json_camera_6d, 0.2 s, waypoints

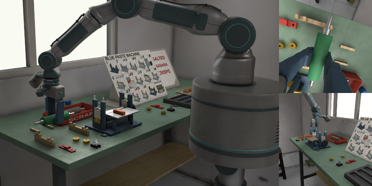R -356 109 1445, -2 97 25, -76 -18 62, 33. Camera 533, 2 -97 -24
{"arm": {"position": [-0.356, 0.109, 1.445], "rotation": [-0.647, 0.178, -0.741, -0.762, -0.176, 0.623], "gripper": 0.033}}

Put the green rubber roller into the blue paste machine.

{"arm": {"position": [-0.336, 0.063, 1.446], "rotation": [-0.641, 0.184, -0.745, -0.767, -0.178, 0.616], "gripper": 0.024}}
